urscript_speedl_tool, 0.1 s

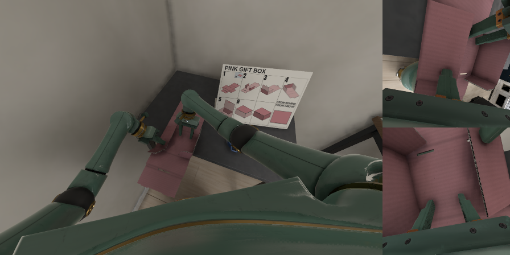R -29 594 359, -12 94 -32, -94 0 34, 50. L -144 568 300, 59 81 -3, 77 -57 -28, 0. Base. Camera 1461, 0 82 57, 100 0 0

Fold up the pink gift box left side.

speedl(in_tool([0.000, 0.000, 0.000, 0.00, 0.00, 0.00]), a=5) # right
rq_move(137) # right
speedl(in_tool([0.000, 0.000, 0.000, 0.00, 0.00, 0.00]), a=5) # left
rq_move(255) # left
set_base([0.000, 0.000, 0.00])
